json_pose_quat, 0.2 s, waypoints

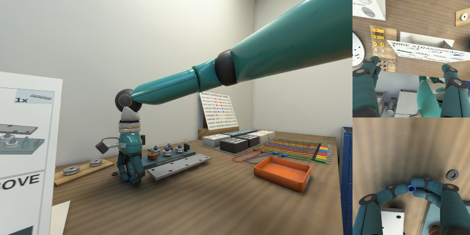R 519 -185 0, 0 -1 -100, 100 7 0, 6, tips 0 -14 129, 12 8 130, -12 10 130. L 487 283 377, 0 0 -100, 0 -100 0, 126, tips 0 75 145, 12 -74 147, -12 -74 147. Base. Head -41 2. Camera 175 -60 201, 75 -66 -4, -66 -75 0
{"right": {"position": [0.519, -0.185, 0.000], "rotation": [0.006, 0.681, 0.732, -0.003], "gripper": 0.006, "thumb": [0.000, -0.014, 0.129], "index": [0.012, 0.008, 0.130], "middle": [-0.012, 0.010, 0.130]}, "left": {"position": [0.487, 0.283, 0.377], "rotation": [0.000, -1.000, -0.001, 0.001], "gripper": 0.126, "thumb": [0.000, 0.075, 0.145], "index": [0.012, -0.074, 0.147], "middle": [-0.012, -0.074, 0.147]}, "base": [0.000, 0.000, 0.000], "head": [-0.722, 0.037]}

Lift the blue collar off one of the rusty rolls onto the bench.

{"right": {"position": [0.519, -0.185, -0.001], "rotation": [0.006, 0.680, 0.733, -0.002], "gripper": 0.009, "thumb": [0.000, -0.016, 0.129], "index": [0.012, 0.010, 0.131], "middle": [-0.012, 0.012, 0.131]}, "left": {"position": [0.488, 0.284, 0.377], "rotation": [0.000, -1.000, -0.001, 0.000]}, "base": [0.000, -0.001, 0.000], "head": [-0.720, 0.037]}
